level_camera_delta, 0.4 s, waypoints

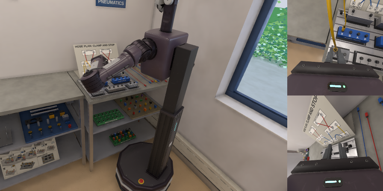R -49 580 1625, -84 50 22, 54 74 40, 22. L -279 649 1204, -40 82 41, 72 0 70, 13. Base. Camera 1612, 7 51 86, 99 -14 0

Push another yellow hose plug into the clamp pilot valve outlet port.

R516521547532502489500 L507516506500498500487 B500500500
